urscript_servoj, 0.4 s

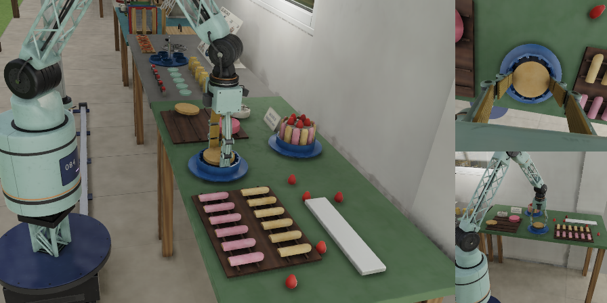R joints 5 31 111 0 38 -38, 728 -59 59, 0 0 -100, 55 -84 0, 103. Torso joints 15. Base. Camera 1003 -1291 743, -17 86 -47, 97 23 7
servoj([0.0842, 0.5402, 1.9297, 0.0007, 0.6708, -0.6622])
rq_move(106)
set_torso([0.015])
set_base([0.000, 0.000, 0.0000])

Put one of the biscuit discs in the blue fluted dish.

servoj([0.0840, 0.5371, 1.9297, 0.0004, 0.6728, -0.6618])
rq_move(91)
